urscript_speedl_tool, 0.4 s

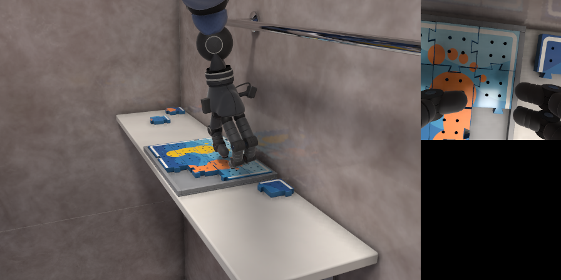R 49 355 887, 15 99 0, 41 -7 -91, 51, tips 0 -38 162, 15 36 163, -15 37 164. Base. Camera 403, 0 33 94, 100 0 0

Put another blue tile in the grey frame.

speedl(in_tool([-0.009, -0.207, -0.038, 0.00, 0.00, 0.00]), a=5)
rq_move(166)
set_thumb([0.000, -0.002, 0.000])
set_index([0.000, 0.003, 0.002])
set_middle([0.000, 0.000, 0.000])
set_base([0.000, 0.000, 0.002])
